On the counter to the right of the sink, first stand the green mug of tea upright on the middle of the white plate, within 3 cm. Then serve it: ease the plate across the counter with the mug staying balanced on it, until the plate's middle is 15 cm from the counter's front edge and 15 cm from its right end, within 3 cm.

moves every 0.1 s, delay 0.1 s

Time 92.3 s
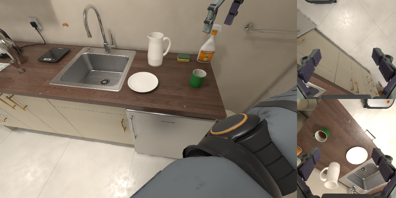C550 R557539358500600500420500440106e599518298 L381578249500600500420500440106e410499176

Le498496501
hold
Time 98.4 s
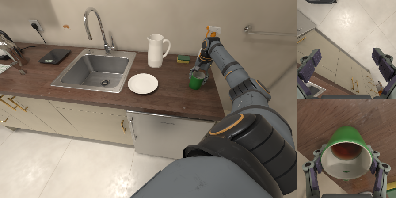C550 R578630400500600500425500566076e586578319 L381579249500600500420500440106e409499175

hold
hold
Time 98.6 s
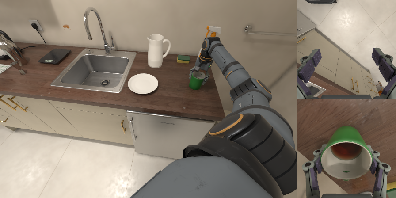C550 R578630400500600500425500566076e587577319 L381580248500600500420500440106e409499175

R500496497
R499495497501499500500
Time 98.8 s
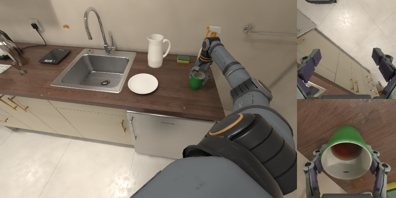C550 R578630400500600500425500566076e587577319 L381579248500600500420500440106e409499175

R499491497
R499488497
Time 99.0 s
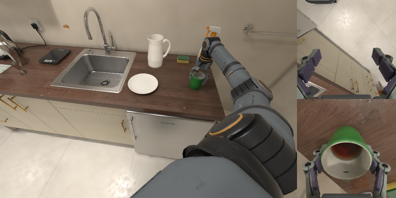C550 R578630400500600500425500566076e587577319 L381579248500600500420500440106e409499175

R500485498
R500484498
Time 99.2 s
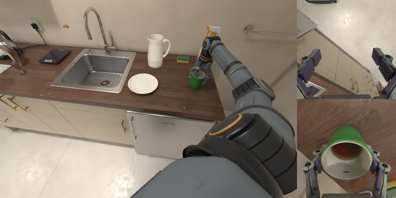C550 R578628400500600500424500565076e588576318 L381579248500600500420500440106e408499175

R500481498
R500481497
